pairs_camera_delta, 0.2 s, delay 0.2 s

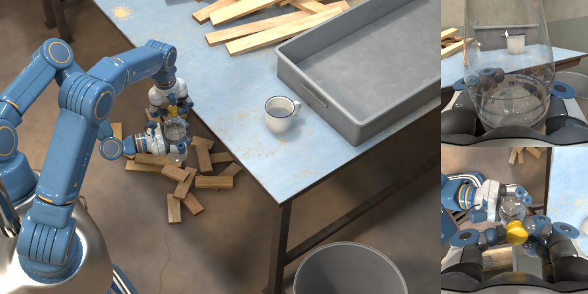R -138 -105 1872, 9 60 80, 91 -37 18, 19, tips 0 -21 107, 17 19 109, -16 21 109. L -108 -35 1968, 97 -19 14, 23 76 -61, 23, tips 0 23 113, 15 -22 116, -15 -22 115. Camera 1535, -2 -63 -78

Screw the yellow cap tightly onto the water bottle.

R: position x=+1 y=+0 z=+1 rotation rx=+0.8 ry=+29.4 rz=+36.8 grip=-15 thumb thumb_x=+0 thumb_y=+10 thumb_z=-6 index index_x=-4 index_y=-8 index_z=-5 middle middle_x=+2 middle_y=-9 middle_z=-5 | L: position x=+0 y=+0 z=+0 rotation rx=+0.1 ry=+0.0 rz=-0.2 grip=-15 thumb thumb_x=+0 thumb_y=-11 thumb_z=-5 index index_x=+1 index_y=+9 index_z=-4 middle middle_x=+1 middle_y=+9 middle_z=-4
